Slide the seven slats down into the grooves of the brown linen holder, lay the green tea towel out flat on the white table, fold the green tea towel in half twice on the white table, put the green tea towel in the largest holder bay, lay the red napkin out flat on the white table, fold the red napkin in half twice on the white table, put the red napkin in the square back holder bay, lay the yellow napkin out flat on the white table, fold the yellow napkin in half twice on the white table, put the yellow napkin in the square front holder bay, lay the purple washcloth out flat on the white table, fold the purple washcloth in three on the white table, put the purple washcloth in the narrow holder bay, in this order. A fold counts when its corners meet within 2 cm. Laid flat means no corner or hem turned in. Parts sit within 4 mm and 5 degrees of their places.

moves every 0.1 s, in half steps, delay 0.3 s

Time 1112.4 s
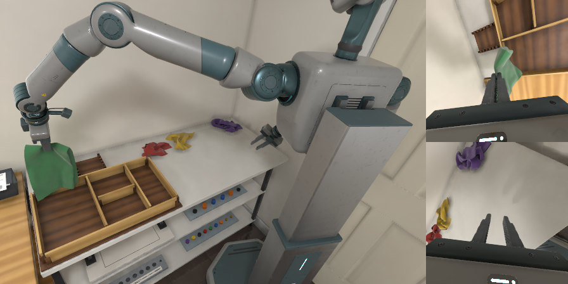C534 R586695542457582539580554474034e674663458 L361645427476592531545539419003e443528414

L496504509498520509500
L497504510498518509500
L497502510497518510500
L497502510498516509500
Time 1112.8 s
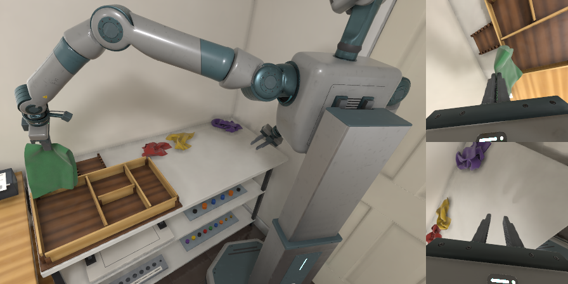C534 R586695542457582539580554474034e674663458 L360647429475591533534540415003e442529414

L497502508498516509500
L498500506e496514505
L500500503499508504500e497510510
Le497508510
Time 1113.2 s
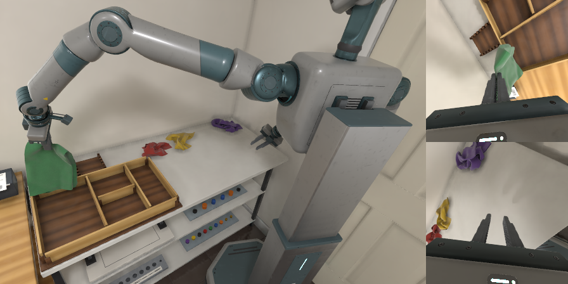C534 R586695542457582539580554474034e674663458 L359648431474591534523540411003e442531413

hold
hold
hold
hold
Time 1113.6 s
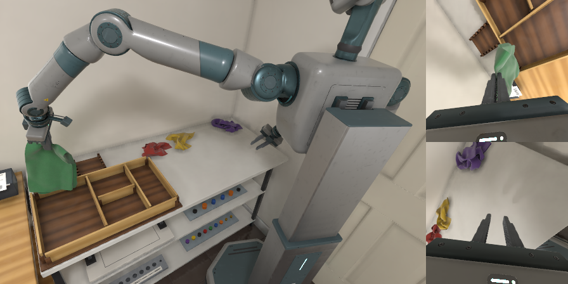C534 R586695542457582539580554474034e674663458 L358648432474590534518540410003e442532414

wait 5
L506496499
L507498500
L512498504
L516500505
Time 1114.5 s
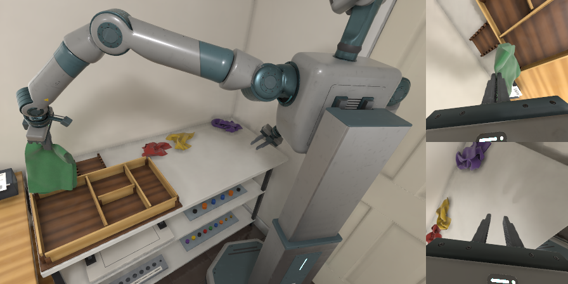C534 R586695542457582539580554474034e674663458 L358648432474590534518540410003e442532414

L520500507
L520502507500502500500
L520502507
L518500509
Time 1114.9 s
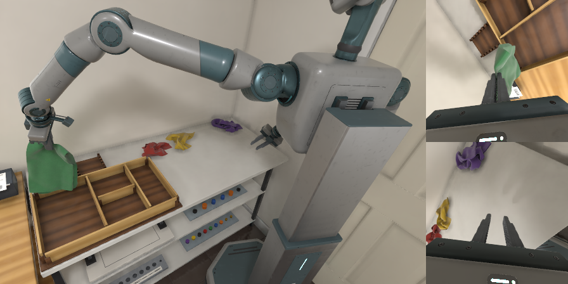C534 R586695542457582539580554474034e674663458 L359649433474590534518540410003e442531414

L515500507
L512498504
L509498502
hold
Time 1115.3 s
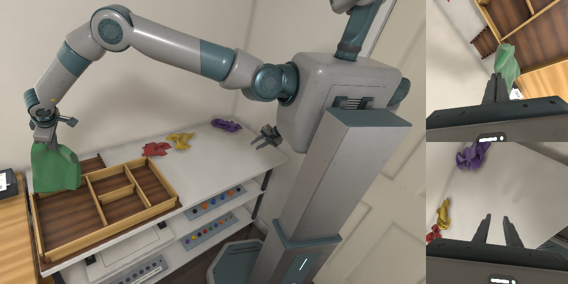C534 R586695542457582539580554474034e674663458 L362650434474590534517539410003e442529414

hold
hold
hold
hold
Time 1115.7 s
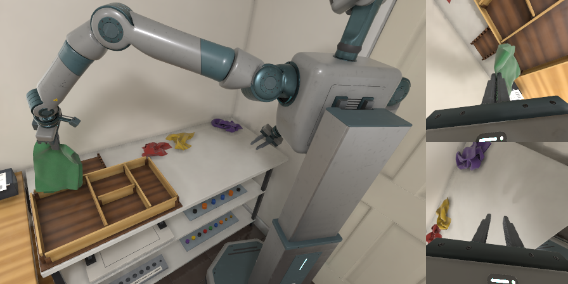C534 R586695542457582539580554474034e674663458 L363650435474590534517539410003e442529415

L502500497502500501500
L502504497
L504510498
L503514500
L504516498
L504516495500498500500
L507516490
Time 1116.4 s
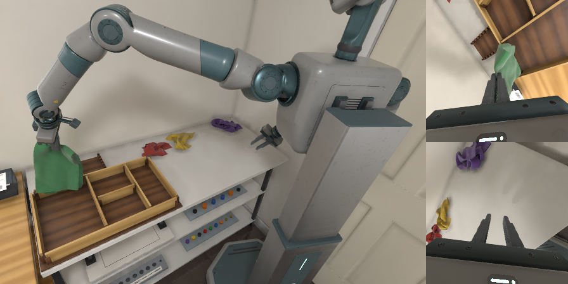C534 R586695542457582539580554474034e674663458 L363651435474590535517540410003e442530414

L511512486503496500500
L515510481
L517508478503496500500
L517506475503496500500
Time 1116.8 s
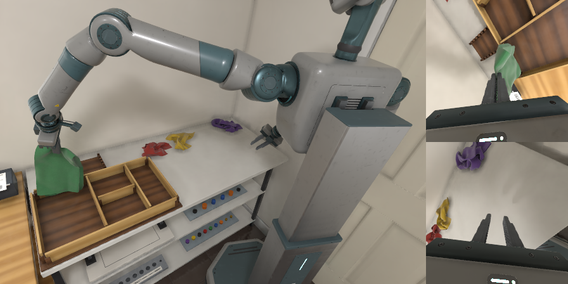C534 R586695542457582539580554474034e674663458 L364654435474590535518540410003e442532413

L518506473503494500500
L519506472504494498500
L520506470504494498500
L520506470504494498500
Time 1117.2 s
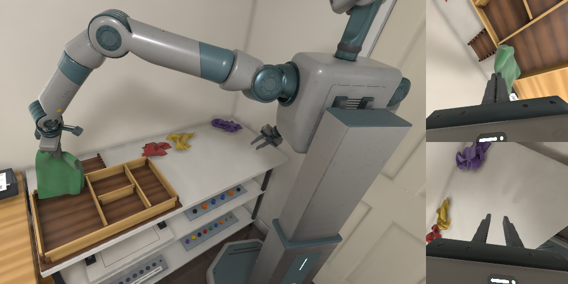C534 R586695542457582539580554474034e674663458 L366656432473590536520541411003e442532411

L521508469504492498500
L520508467504492498500
L520506467504492498500
L520506467504492498500
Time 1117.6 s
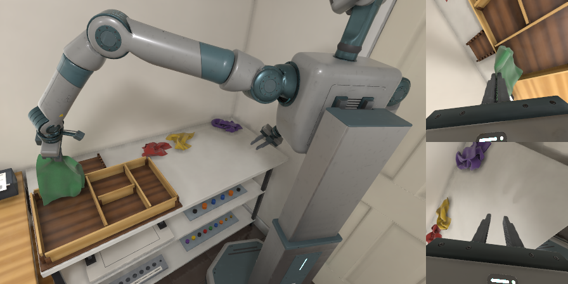C534 R586695542457582539580554474034e674663459 L369658427473589537524543413003e442532408

L519508469504492498500
L519512469502492497500
L517516471502492497500
L519520472502494497500
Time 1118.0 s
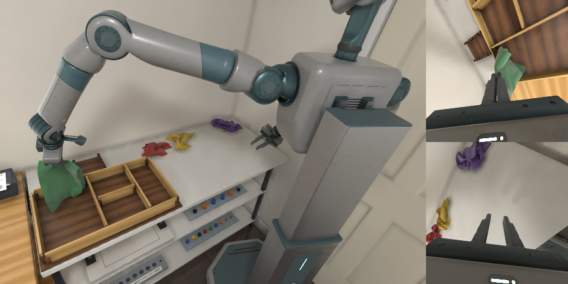C534 R586695542457582539580554474034e674663459 L371659422472588537529545415003e443532405

L518524473502494497500
L517526475501494496500
L515526474501492496500
L517526475500492497500
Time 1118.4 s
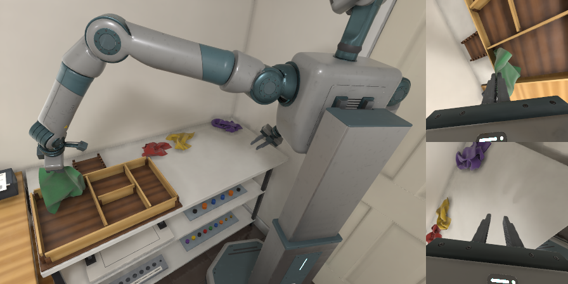C534 R586695542457582539580554474034e674663459 L374663417472588538534546418003e443534403

L518524473501492498500
L518524473501492498500
L517524475502494497500
L514520478502494497500
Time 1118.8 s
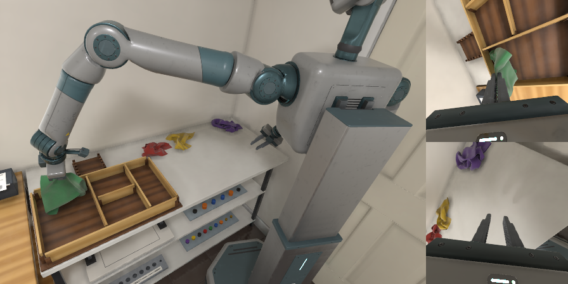C534 R586695542457582539580554474034e674663459 L377668413473589537538545419003e442537402

L512514484
L508508489
hold
hold
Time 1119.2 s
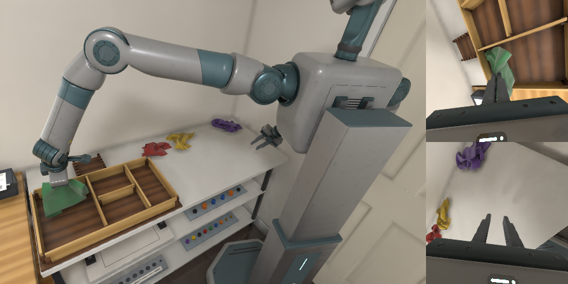C534 R586695542457582539580554474034e674663459 L379672409473589537542545421003e442540401

hold
L503496500
hold
hold
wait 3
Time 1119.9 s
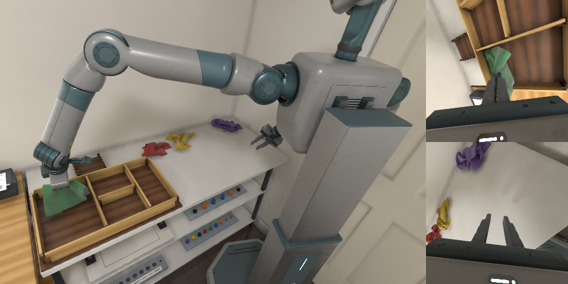C534 R586695542457582539580554474034e674663459 L379673408473589537543545422003e442541401

L505502494500498500500
L507508490
L513518483500496497500
L515524477
L519528472500496497500
L520530470500496497500
L520532470500494497500
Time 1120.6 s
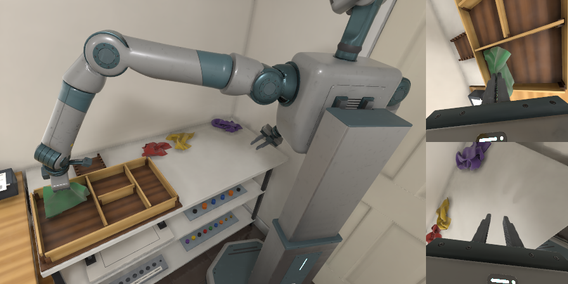C534 R586695542457582539580554474034e674663459 L380674407473589536544545422003e442542401

L519532472
L519530472498494499500
L520532470
L519530472500494497500
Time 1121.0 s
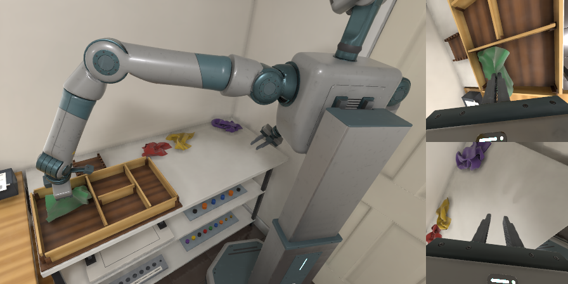C534 R586695542457582539580554474034e674663459 L383680402474590536546544423003e441547400

L519530472
L518530473500496497500
L518528473500496497500
L517528475500496497500
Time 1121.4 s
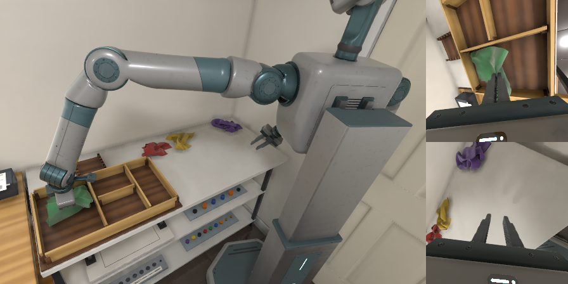C534 R586695542457582539580554474034e674663459 L386685398474590534549543424003e441551399

L519528475500494497500
L517528475
L518528476498496499500
L518528476500496497500
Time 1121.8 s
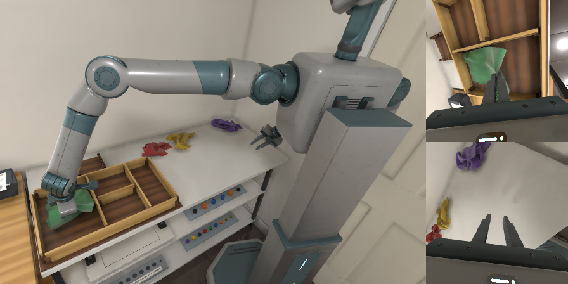C534 R586695542457582539580554474034e674663459 L389691394475591534552542425003e441557398

L518526476500496497500
L518526476500496497500
L515524477498496499500
L516524479497498498500
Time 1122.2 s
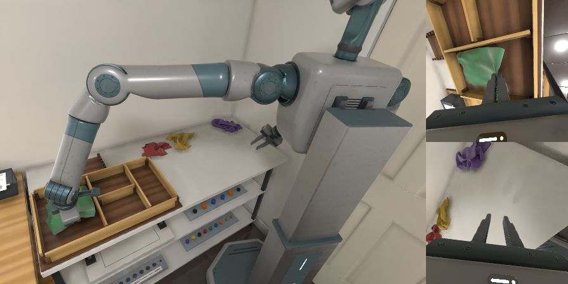C534 R586695542457582539580554474034e674663459 L391696390475591533554541426003e441561397

L515524481
L513522483497500498500
L513520483
L513520483
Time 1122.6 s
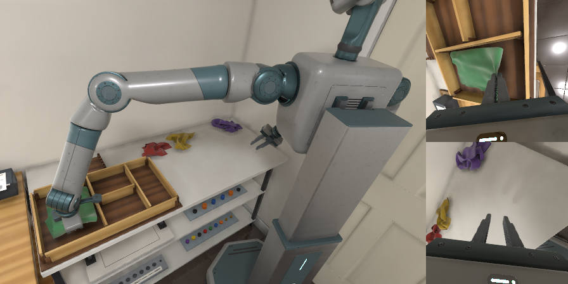C534 R586695542457582539580554474034e674663459 L394701386476592532556540427003e442566396

L513518483498498499500
L511516486
L508512489498500499500
L506506492
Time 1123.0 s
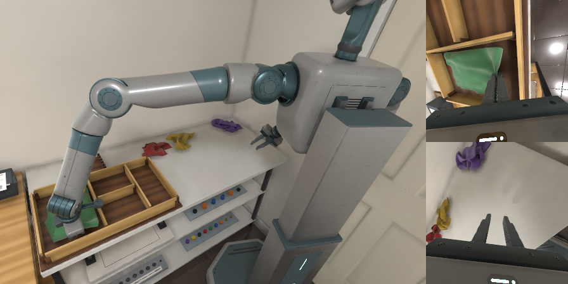C534 R586695542457582539580554474034e674663459 L396705384477593530556538427003e443570395

hold
hold
hold
hold
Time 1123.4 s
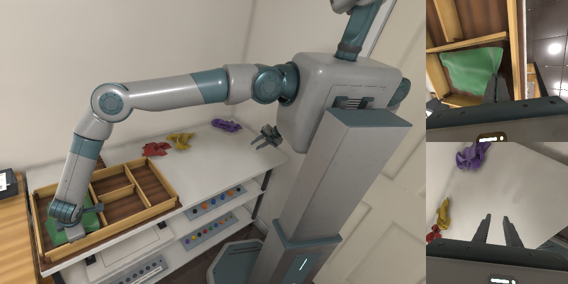C534 R586695542457582539580554474034e674663459 L397707382478593530557537427003e443573395

L500490503
L498482506502500501500
L492464511505500506500
L488450516510500507500
L485440519511498508500
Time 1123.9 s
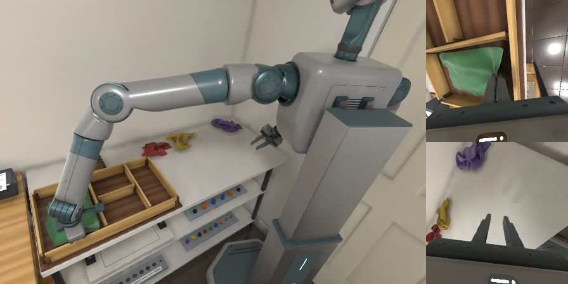C534 R586695542457582539580554474034e674663459 L397707382478593530557537426003e443572395

L483434522511500508500
L485432523513500510500
L481430525513500510500
L479430527513500510500
